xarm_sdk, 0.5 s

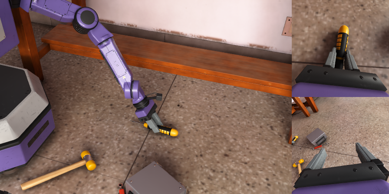R 529 -423 296, 77 29 -57, 34 -94 -1, 94. L 648 284 23, 57 -4 -82, -7 -100 -1, 29. Camera 937 -729 1029, -25 74 -62, 94 33 1
right.set_servo_cartesian([528.8, -423.1, 296.5, -178.8, -55.3, 18.8])
right.set_gripper_position(850)
left.set_servo_cartesian([647.8, 283.6, 22.9, -179.6, -34.6, -4.5])
left.set_gripper_position(261)

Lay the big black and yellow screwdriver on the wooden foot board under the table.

left.set_servo_cartesian([653.9, 291.6, 62.2, -179.9, -35.1, -3.8])
left.set_gripper_position(3)
